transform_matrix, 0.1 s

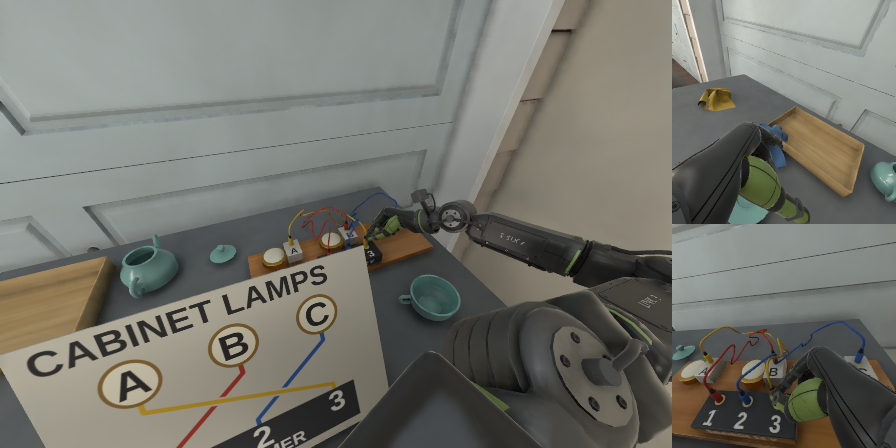R 382 -429 81, 33 62 -71, 88 -47 0, 0, tips 22 41 123, 17 52 124, 6 44 66, -10 41 59, -22 40 53. L 476 400 226, 43 -55 -72, -77 -63 1, 64, tips 15 7 124, 15 -100 125, 6 -43 74, -10 -40 66, -21 -39 59. Base. Head -40 40. Camera 80 -53 522, 59 -49 -64, -64 -77 0
right matrix: 0.331 0.884 0.331 0.382 0.629 -0.468 0.621 -0.429 0.704 0.002 -0.711 0.081; gripper: 0.000; thumb: 0.022 0.041 0.123; index: 0.017 0.052 0.124; middle: 0.006 0.044 0.066; ring: -0.010 0.041 0.059; little: -0.022 0.040 0.053
left matrix: 0.460 -0.775 0.434 0.476 -0.549 -0.632 -0.547 0.400 0.698 0.013 -0.716 0.226; gripper: 0.064; thumb: 0.015 0.007 0.124; index: 0.015 -0.100 0.125; middle: 0.006 -0.043 0.074; ring: -0.010 -0.040 0.066; little: -0.021 -0.039 0.059
base: 0.000 0.000 0.000
head: -0.698 0.699

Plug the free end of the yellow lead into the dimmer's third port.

right matrix: 0.341 0.885 0.316 0.381 0.634 -0.465 0.618 -0.427 0.694 -0.010 -0.720 0.070; thumb: 0.015 0.044 0.122; index: 0.017 0.051 0.123; middle: 0.006 0.044 0.068; ring: -0.010 0.042 0.060; little: -0.021 0.040 0.055
left matrix: 0.462 -0.774 0.433 0.477 -0.549 -0.633 -0.546 0.399 0.697 0.014 -0.717 0.226; thumb: 0.014 0.008 0.124; index: 0.015 -0.101 0.125
base: 0.000 0.000 0.001
